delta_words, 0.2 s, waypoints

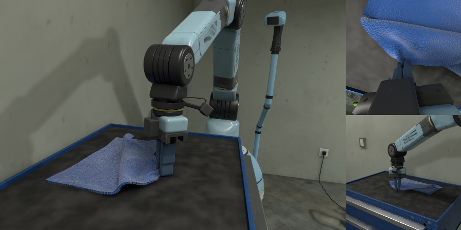R -6 239 529, 0 100 -1, -46 0 89, 7. Camera 1216, 1 22 98, 100 -5 0

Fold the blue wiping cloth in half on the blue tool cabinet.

R left 14 up 20 near 1 ccw 2 close 4
